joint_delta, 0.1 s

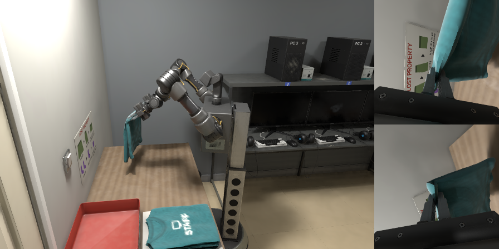R joints 135 12 -114 117 -71 -21 105, 601 -101 425, 83 0 -56, -56 1 -83, 8. L joints 142 7 -125 118 -59 -19 -73, 603 102 426, 83 0 -55, -55 0 -83, 8. Torso joints 752. Base. Camera 89 1559 1025, 9 -92 -39, -99 -11 2

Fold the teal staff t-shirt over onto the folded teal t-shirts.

R502500501503498500505497 L502498501501498500504497 B485501448
